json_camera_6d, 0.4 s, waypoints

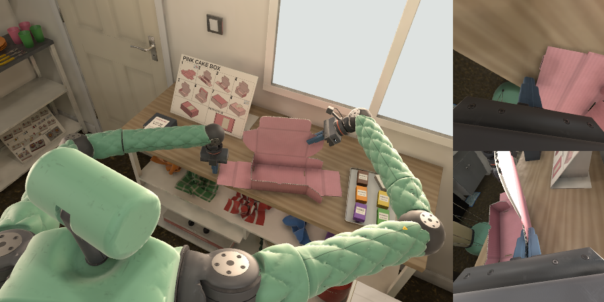R 338 -43 1407, -75 36 55, 18 -70 69, 3. L -49 84 1501, 1 70 71, 99 10 -11, 0. Base. Camera 1136, -1 -71 -71
{"right": {"position": [0.338, -0.043, 1.407], "rotation": [-0.633, -0.622, -0.462, 0.178, -0.697, 0.695], "gripper": 0.003}, "left": {"position": [-0.049, 0.084, 1.501], "rotation": [0.144, -0.703, 0.696, 0.990, 0.099, -0.106], "gripper": 0.000}, "base": [0.000, 0.000, 0.000]}

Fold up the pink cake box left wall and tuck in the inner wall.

{"right": {"position": [0.336, -0.037, 1.412], "rotation": [-0.634, -0.627, -0.453, 0.177, -0.688, 0.704], "gripper": 0.000}, "left": {"position": [-0.039, 0.090, 1.505], "rotation": [0.144, -0.702, 0.697, 0.990, 0.098, -0.106], "gripper": 0.000}, "base": [0.000, 0.000, 0.000]}
